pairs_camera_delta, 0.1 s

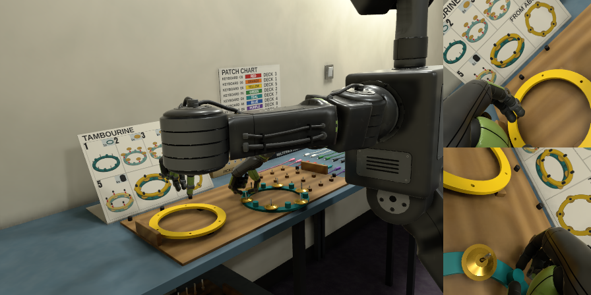R 78 160 1164, 8 97 23, -99 5 14, 7, tips 18 30 106, 18 60 107, 7 43 74, -10 40 65, -21 39 59. L -96 107 908, 7 97 22, 51 16 -84, 37, tips 15 -21 124, 24 -73 125, 7 -73 125, -10 -40 66, -21 -39 60. Base. Camera 439, -7 -97 -22

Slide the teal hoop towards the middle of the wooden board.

R: position x=-20 y=+1 z=+3 rotation rx=+0.0 ry=+0.0 rz=+0.1 grip=-7 thumb thumb_x=+0 thumb_y=+8 thumb_z=-4 index index_x=+1 index_y=-7 index_z=-4 middle middle_x=+0 middle_y=+0 middle_z=-3 ring ring_x=+0 ring_y=+0 ring_z=-3 little little_x=+1 little_y=+0 little_z=-3 | L: position x=+0 y=+0 z=+0 grip=+1 thumb thumb_x=+0 thumb_y=+0 thumb_z=+0 index index_x=+0 index_y=+0 index_z=+0 middle middle_x=+0 middle_y=+0 middle_z=+0 ring ring_x=+0 ring_y=+0 ring_z=+0 little little_x=+0 little_y=+0 little_z=+0 | base forward=+0 left=+0 turn_left=+0.0
